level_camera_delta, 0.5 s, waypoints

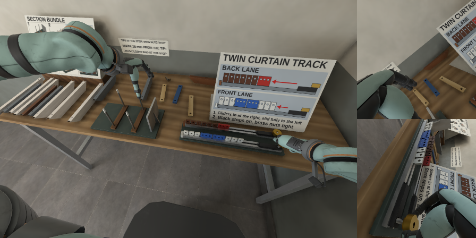R 387 487 263, 41 80 43, -73 1 68, 16, tips 12 19 104, 13 58 105, 5 38 53. L -115 289 377, 23 97 2, -28 9 -96, 81, tips 13 10 103, 18 -87 105, 4 -89 105. Base. Head 12 46. Camera 551, -2 78 62, 100 2 0

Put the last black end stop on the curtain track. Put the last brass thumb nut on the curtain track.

R500506500500500500486t501509498i501491498m500500500 L499500500500500500500t500500500i500498500m500499500 B500500500 E501500
